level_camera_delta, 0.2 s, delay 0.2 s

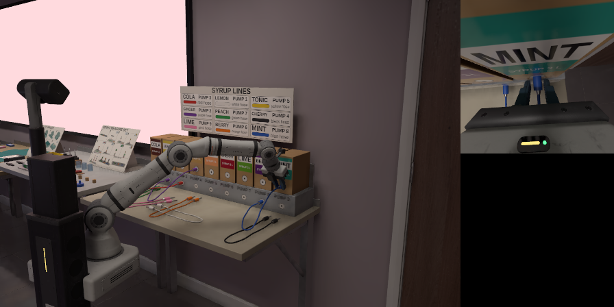R 229 500 1714, 33 85 41, 78 0 -62, 27. Base. Camera 639, 0 20 98, 100 0 0

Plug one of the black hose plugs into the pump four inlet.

R495484493 B500500500
